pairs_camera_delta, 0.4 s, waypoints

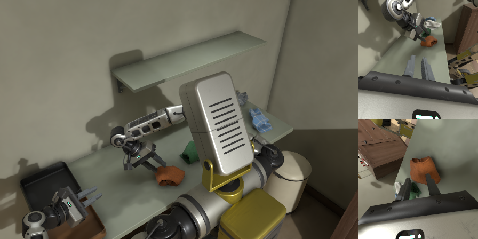R -79 186 1149, 67 59 45, -75 53 40, 38. L -277 244 966, 59 -24 77, 65 71 -27, 17. Base. Camera 917, 0 -80 -60

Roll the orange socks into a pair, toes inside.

R: position x=+36 y=-12 z=-9 rotation rx=+1.1 ry=-7.3 rz=+20.8 | L: position x=+0 y=+0 z=+0
